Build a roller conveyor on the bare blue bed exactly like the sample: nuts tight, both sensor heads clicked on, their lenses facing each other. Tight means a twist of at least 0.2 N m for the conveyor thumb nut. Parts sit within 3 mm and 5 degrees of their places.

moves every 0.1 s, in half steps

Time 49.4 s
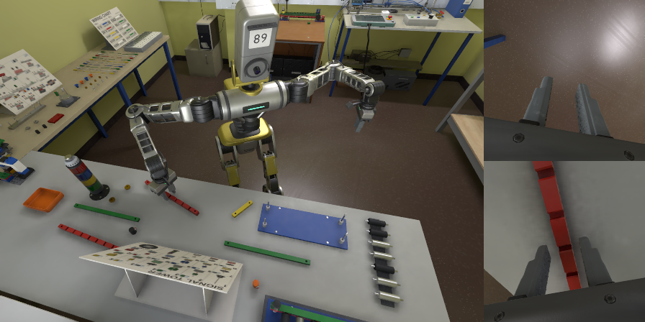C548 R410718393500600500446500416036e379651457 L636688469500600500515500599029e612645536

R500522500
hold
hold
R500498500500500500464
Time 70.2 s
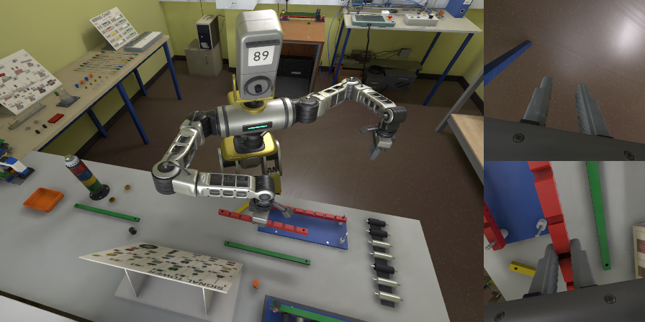C548 R516694347499600500474500403016e441632354 L637688423500600500526500597029e622646492

R623504502
R623504502
R621504501499498497500
R612504500
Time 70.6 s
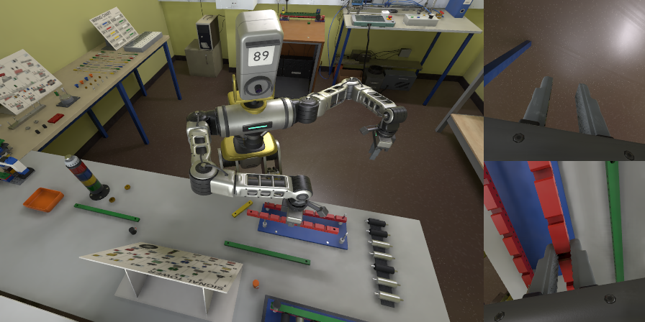C548 R542695348499600500476500403016e468634354 L637688423500600500526500597029e622646492

R586504501
R558502500
R529500499
hold
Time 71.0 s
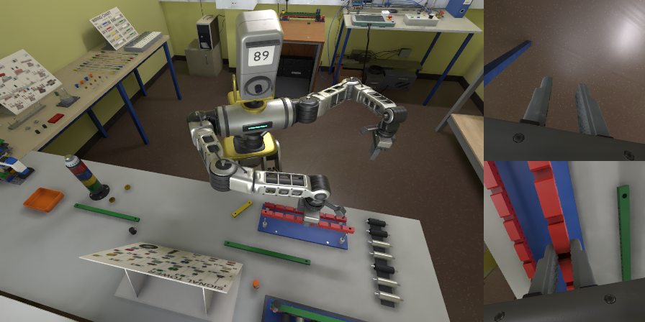C548 R553696348500600500476500403016e482636359 L637688423500600500526500597029e622646492

hold
hold
R499508497
R499516497
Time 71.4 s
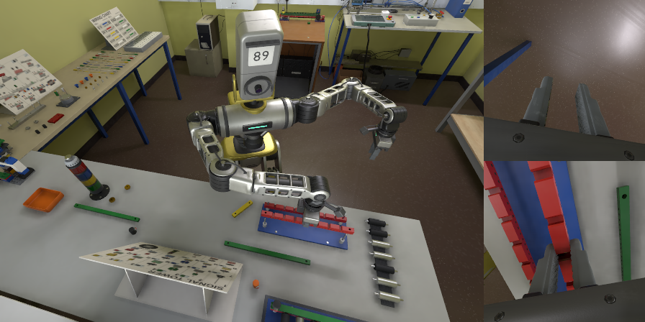C548 R553697348500600500476500403016e482636359 L637688423500600500526500597029e622646492

R499512497
hold
R500498500
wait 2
R500500500499498502500
R500504500
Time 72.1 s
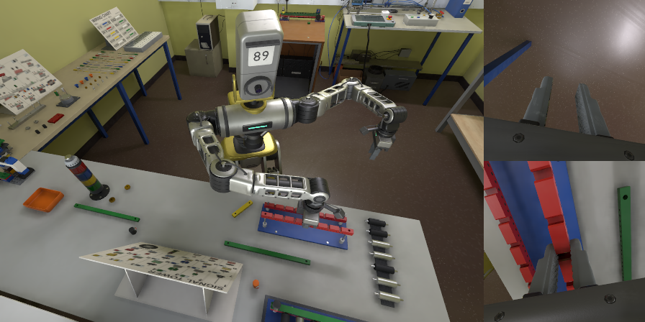C548 R553698348500600500476500403016e482637359 L637688423500600500526500597029e622646492

R500506500
R500510500
R499510502
R499506502
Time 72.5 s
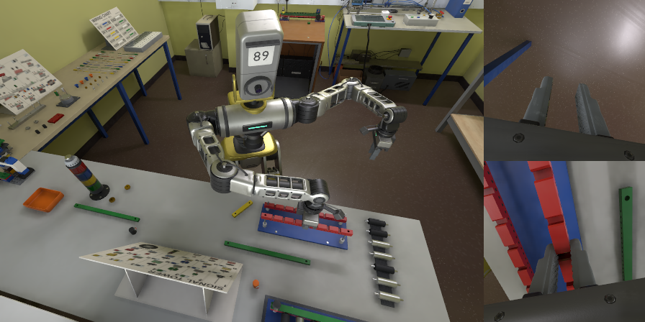C548 R553700348500600499477499403016e482638359 L637688423500600500526500597029e622646492

R500502500
hold
hold
hold
R500502500
